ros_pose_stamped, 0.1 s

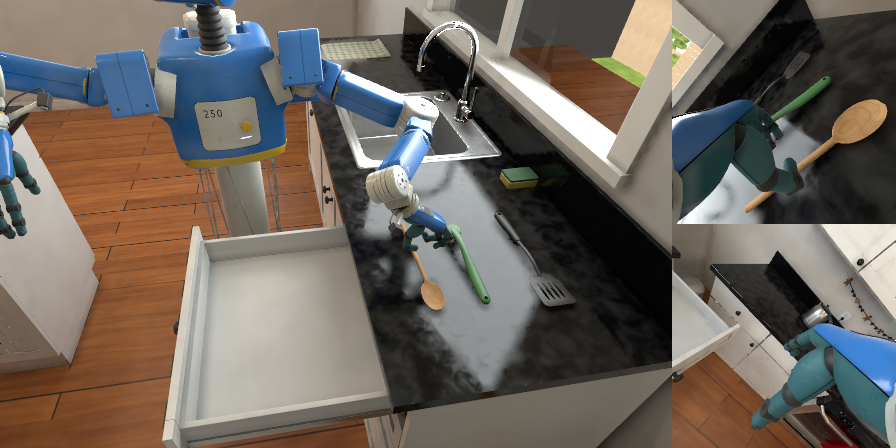R 490 -367 1218, 0 0 -100, 100 0 0, 96, tips 15 -12 123, 21 106 124, 4 106 125. L 548 403 966, 0 0 -100, -11 -99 0, 23, tips 16 -20 106, 17 -73 107, 6 -43 74. Base. Camera 1181 9 1681, -72 20 -66, 26 96 0
right_pose: {position: {x: 0.4897, y: -0.3673, z: 1.2180}, orientation: {x: -0.707, y: -0.707, z: 0.000, w: 0.001}}
right_gripper: {position: 0.0960}
right_thumb: {thumb_x: 0.0151, thumb_y: -0.0119, thumb_z: 0.1231}
right_index: {index_x: 0.0212, index_y: 0.1056, index_z: 0.1243}
right_middle: {middle_x: 0.0041, middle_y: 0.1062, middle_z: 0.1253}
left_pose: {position: {x: 0.5481, y: 0.4035, z: 0.9662}, orientation: {x: 0.998, y: -0.056, z: 0.001, w: 0.000}}
left_gripper: {position: 0.0227}
left_thumb: {thumb_x: 0.0160, thumb_y: -0.0203, thumb_z: 0.1063}
left_index: {index_x: 0.0167, index_y: -0.0725, index_z: 0.1073}
left_middle: {middle_x: 0.0062, middle_y: -0.0434, middle_z: 0.0740}
base: {forward: 0.0000, left: 0.0000, turn_left: 0.000}

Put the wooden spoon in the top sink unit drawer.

right_pose: {position: {x: 0.4897, y: -0.3671, z: 1.2178}, orientation: {x: -0.707, y: -0.707, z: 0.000, w: 0.001}}
left_pose: {position: {x: 0.5482, y: 0.4035, z: 0.9569}, orientation: {x: 0.998, y: -0.056, z: 0.001, w: 0.000}}
left_gripper: {position: 0.0212}
left_thumb: {thumb_x: 0.0170, thumb_y: -0.0203, thumb_z: 0.1063}
left_index: {index_x: 0.0167, index_y: -0.0707, index_z: 0.1073}
left_middle: {middle_x: 0.0062, middle_y: -0.0444, middle_z: 0.0740}
base: {forward: 0.0000, left: 0.0000, turn_left: -0.001}
